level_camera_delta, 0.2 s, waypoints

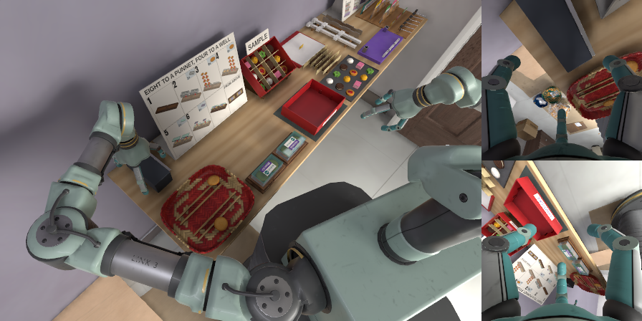R 492 669 613, -32 88 35, -30 25 -92, 89, tips 0 -53 147, 45 26 147, -46 26 146. L -268 730 415, 0 100 1, 69 0 72, 136, tips 0 76 147, 66 -39 147, -66 -38 147. Base. Camera 873, 4 85 53, 100 -5 0

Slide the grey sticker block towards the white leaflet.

R500500501501500501501t500500500i500500500m499500501 L534464423499507499501t500501500i500500500m501499500 B500500500
